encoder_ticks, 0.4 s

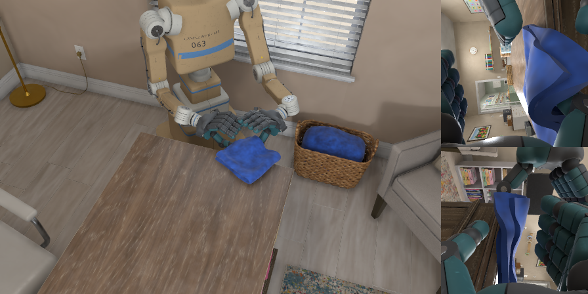R joints 1 3 111 65 -37 -58, 597 -105 809, 83 56 -3, 2 3 100, 77, tips 0 -54 181, 43 48 184, 14 48 184, -14 48 184, -43 48 184. L joints 39 4 71 82 -65 -73, 680 -71 852, 30 -95 -11, 0 11 -99, 125, tips 0 55 180, 43 -96 179, 14 -96 179, -14 -96 179, -43 -96 179. Torso joints 366. Camera 1728 -751 2145, -61 31 -73, 45 89 0
2062,2080,3309,2790,1622,1384,77,0,-54,181,43,48,184,14,48,184,-14,48,184,-43,48,184,2495,2093,2858,2985,1314,1214,125,0,55,180,43,-96,179,14,-96,179,-14,-96,179,-43,-96,179,366

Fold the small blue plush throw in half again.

2104,2090,3324,2631,1578,1545,47,0,-37,181,43,36,184,14,36,184,-14,36,184,-43,36,184,2495,2093,2859,2985,1314,1214,130,0,56,180,43,-101,179,14,-101,179,-14,-101,179,-43,-101,179,366
